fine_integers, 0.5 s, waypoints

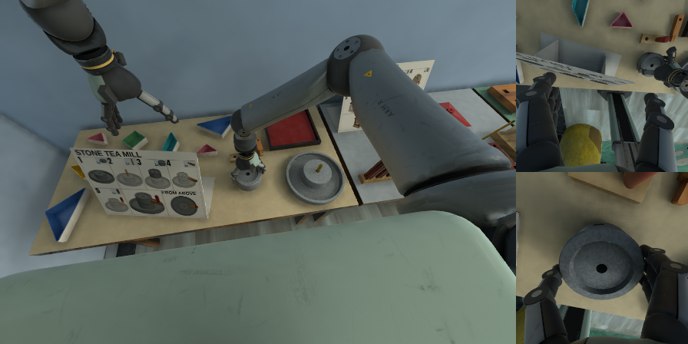R 488 -17 857, 0 1 -100, 37 -93 -1, 115, tips 0 -67 145, 23 61 147, 0 65 147, -23 61 147. L 505 243 1190, 0 0 -100, 0 -100 0, 126, tips 0 76 145, 23 -74 147, 0 -74 147, -23 -74 147. Base. Camera 120 -7 1546, 47 -7 -88, -14 -99 0
48817,-1683,85707,-30757,-5916,-3,11464,0,-6728,14532,2303,6056,14708,0,6506,14721,-2303,6075,14718,50525,24258,119029,31408,2,-42,12610,0,7575,14485,2303,-7409,14653,0,-7409,14653,-2303,-7409,14653,0,0,0

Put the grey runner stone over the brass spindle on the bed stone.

48841,-1719,87643,-30726,-5917,-1,9995,0,-4251,14849,2303,4564,14874,0,5088,14932,-2303,4584,14885,50576,24233,119009,31416,2,-44,12610,0,7576,14485,2303,-7409,14653,0,-7409,14653,-2303,-7409,14653,0,-13,1
